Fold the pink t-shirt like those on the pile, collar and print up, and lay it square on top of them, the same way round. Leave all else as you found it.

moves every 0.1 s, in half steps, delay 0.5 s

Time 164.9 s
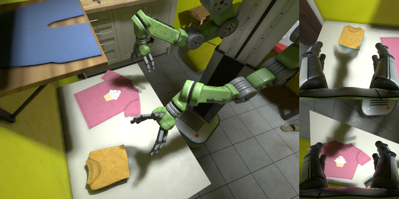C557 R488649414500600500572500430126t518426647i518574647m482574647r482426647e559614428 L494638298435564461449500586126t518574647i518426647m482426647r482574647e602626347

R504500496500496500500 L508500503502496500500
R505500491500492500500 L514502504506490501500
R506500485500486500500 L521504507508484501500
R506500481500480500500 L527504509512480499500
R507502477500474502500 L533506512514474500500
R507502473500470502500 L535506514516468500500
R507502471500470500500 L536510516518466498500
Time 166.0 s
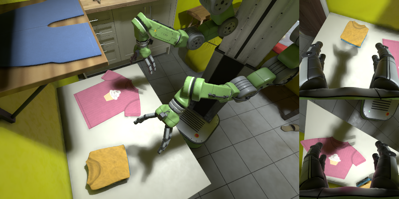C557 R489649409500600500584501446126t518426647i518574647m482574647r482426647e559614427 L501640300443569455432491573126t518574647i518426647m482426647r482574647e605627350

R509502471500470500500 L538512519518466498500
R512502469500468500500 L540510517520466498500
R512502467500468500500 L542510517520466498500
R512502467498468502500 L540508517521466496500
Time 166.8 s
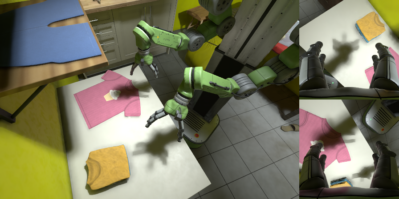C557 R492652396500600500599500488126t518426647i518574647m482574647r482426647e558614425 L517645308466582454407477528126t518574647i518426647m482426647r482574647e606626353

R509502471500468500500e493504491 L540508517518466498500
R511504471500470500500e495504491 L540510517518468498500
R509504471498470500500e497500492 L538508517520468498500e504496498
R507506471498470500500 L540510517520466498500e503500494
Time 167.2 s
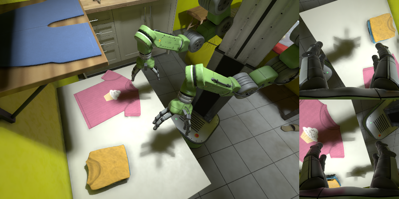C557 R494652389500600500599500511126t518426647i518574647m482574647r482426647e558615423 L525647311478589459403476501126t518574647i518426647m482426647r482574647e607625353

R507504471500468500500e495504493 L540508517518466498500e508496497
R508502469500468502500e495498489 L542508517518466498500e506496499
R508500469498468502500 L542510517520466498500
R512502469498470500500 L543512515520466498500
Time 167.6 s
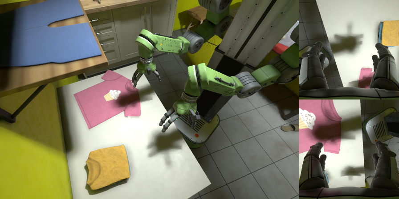C557 R495653383500600500594500533126t518426647i518574647m482574647r482426647e557616422 L533649315487594468406478475126t518574647i518426647m482426647r482574647e609624353

R512502469500470500500 L545512515520466498500
R509504471500470500500 L543510515518468498500
R507504471500470500500 L539512513518468498500
R507502473498472500500 L533512510516472498500
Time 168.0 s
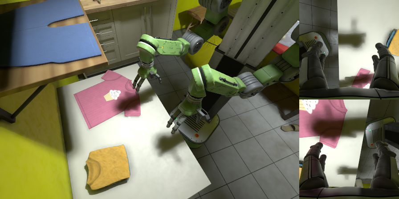C557 R496654376500600500584500554126t518426647i518574647m482574647r482426647e556615419 L541651318494597478415484450126t518574647i518426647m482426647r482574647e612624353

R507502477498476502500 L527510509514476498500
R506500485500482502500 L521506509512482499500
R505498491500488500500 L518502504508486499500
L512500501
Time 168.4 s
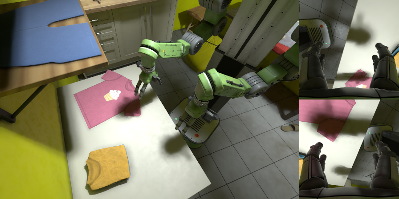C557 R498655370501600500571499571126t518426647i518574647m482574647r482426647e555614417 L550654322498600491429492430126t518574647i518426647m482426647r482574647e617623352

hold
L502500502
hold
hold
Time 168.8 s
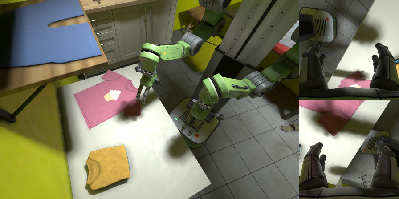C557 R499656366500600500560500580126t518426647i518574647m482574647r482426647e554614415 L554656323500600499440499420126t518574647i518426647m482426647r482574647e620622353

R502500500
B499499501
B497496504
B493492508
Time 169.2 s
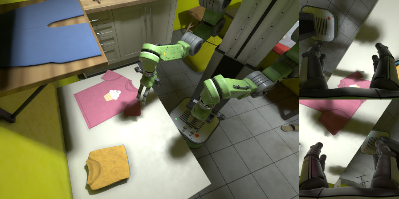C557 R499656366500600500560500580126t518426647i518574647m482574647r482426647e554614415 L555656323500600500440500420126t518574647i518426647m482426647r482574647e620621353

B489488513
B485483518
B481479523
B478475527
B475471531
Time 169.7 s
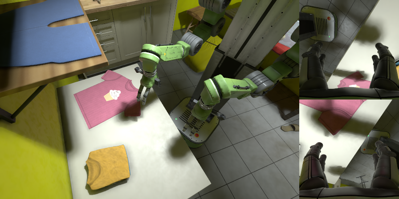C557 R499656366500600500559499581126t518426647i518574647m482574647r482426647e554614417 L555656324500600500441500419126t518574647i518426647m482426647r482574647e621621355

B471466535
B468463539
B466460543
B464456546
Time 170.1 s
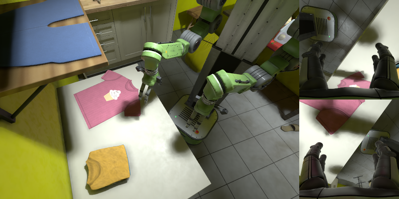C557 R501656370500600500554500584126t518426647i518574647m482574647r482426647e553614423 L560656332500600500446500416126t518574647i518426647m482426647r482574647e624621366

B460453549
B458450552
B457448554
B455445557
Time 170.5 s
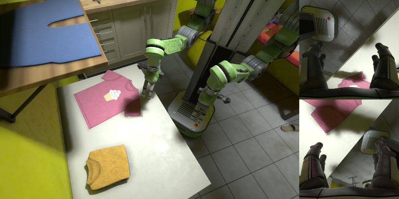C557 R504656376500600500544500590126t518426647i518574647m482574647r482426647e550614435 L567656345500600500456500410126t518574647i518426647m482426647r482574647e626621386

B454444558
B452442560
B452441561
B451440562
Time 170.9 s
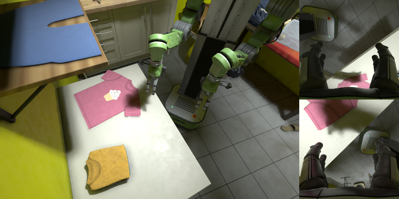C557 R507656386500600500530500595126t518426647i518574647m482574647r482426647e543614451 L574656364500600500470500405126t518574647i518426647m482426647r482574647e626621413

B451439563
B450439563
B451440563
B451440563
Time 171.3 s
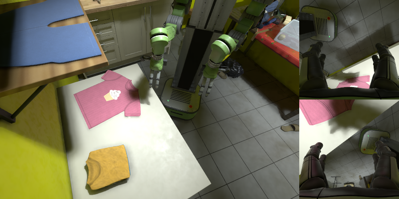C557 R509656397500600500514500599126t518426647i518574647m482574647r482426647e533614467 L578656387500600500486500401126t518574647i518426647m482426647r482574647e621621444

B452441561
B452442560
B454444558
B455446557
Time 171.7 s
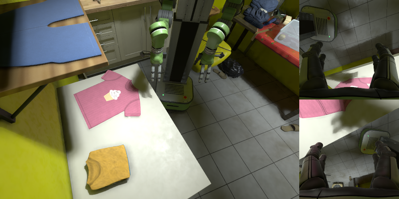C557 R508656409500600500496500600126t518426647i518574647m482574647r482426647e520614482 L578656412500600500504500400126t518574647i518426647m482426647r482574647e611621476

B457449554
B459451552
B462453548
B464456545
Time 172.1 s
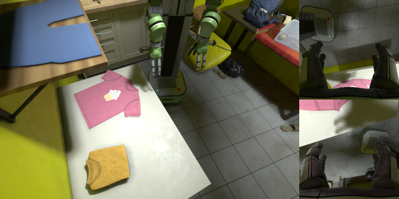C557 R506656420500600500478500598126t518426647i518574647m482574647r482426647e504614494 L574656435500600500522500402126t518574647i518426647m482426647r482574647e595621504

B466460542
B469464539
B472468535
B475471530
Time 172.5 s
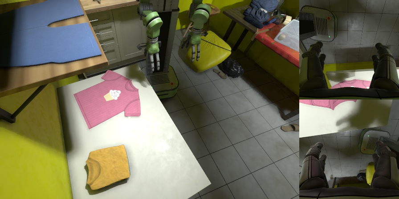C557 R502656430500600500464500593126t518426647i518574647m482574647r482426647e489614502 L567656455500600500536500407126t518574647i518426647m482426647r482574647e578621525

B478475526
B482480522
B486484517
B490488512
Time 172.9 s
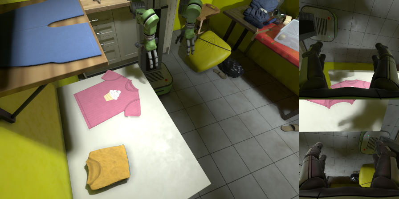C557 R498656436500600500454500589126t518426647i518574647m482574647r482426647e478614507 L560656468501600500546500411126t518574647i518426647m482426647r482574647e563621540

B493493508
B497497504
B500495501
B501489499
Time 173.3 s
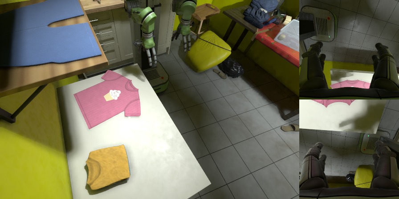C557 R495656440500600500448500585126t518426647i518574647m482574647r482426647e470614509 L555656476501600500552500415126t518574647i518426647m482426647r482574647e553621548

B500481499
B500472500
B500464500
B500457500
